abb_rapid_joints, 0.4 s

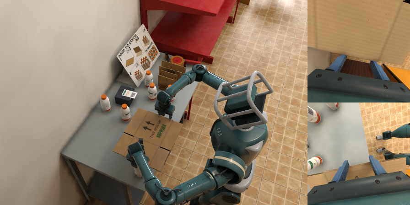R joints 89 24 -86 95 -94 102 -17, 457 -94 1057, 0 -15 -99, -100 4 0, 61. L joints 104 54 -110 100 -78 77 -50, 470 258 1037, 0 -11 -99, -100 4 0, 71. Torso joints 472. Base. Camera 118 854 2432, 25 -58 -78, -92 -39 -1
T_ROB_R: MoveAbsJ [88.8,24.3,-85.6,95.1,-93.5,102.4,-17.4], vmax, fine, tool0;
T_ROB_R: g_MoveTo 60.8;
T_ROB_L: MoveAbsJ [104.3,54.3,-109.6,99.7,-78.4,76.9,-49.5], vmax, fine, tool0;
T_ROB_L: g_MoveTo 71.4;
Set_torso [472.2];
Set_base [0.0,0.0,0.0];

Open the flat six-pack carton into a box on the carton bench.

T_ROB_R: MoveAbsJ [88.7,23.9,-85.2,95.3,-93.3,101.5,-17.4], vmax, fine, tool0;
T_ROB_R: g_MoveTo 60.7;
T_ROB_L: MoveAbsJ [104.2,53.9,-109.2,99.9,-77.6,76.1,-49.1], vmax, fine, tool0;
Set_base [-12.3,-5.4,0.0];
